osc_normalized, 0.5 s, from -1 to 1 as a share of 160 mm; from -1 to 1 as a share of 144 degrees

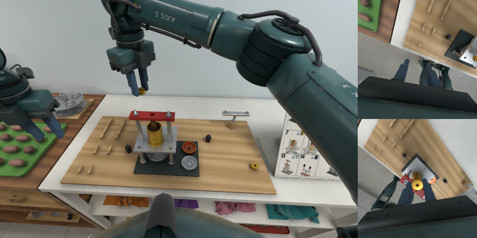R 500 73 306, 0 0 -100, 76 -65 0, 27. L 401 311 243, 1 0 -100, 3 -100 0, 42. Base. Camera 112 -7 537, 73 -7 -68, -9 -100 0

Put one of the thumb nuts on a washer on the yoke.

[-0.229, 0.099, 0.034, 0.003, 0.001, 0.013, 0.69, 0.000, 0.000, 0.000, 0.000, 0.000, 0.000, 0.24, 0.000, 0.000, 0.000]
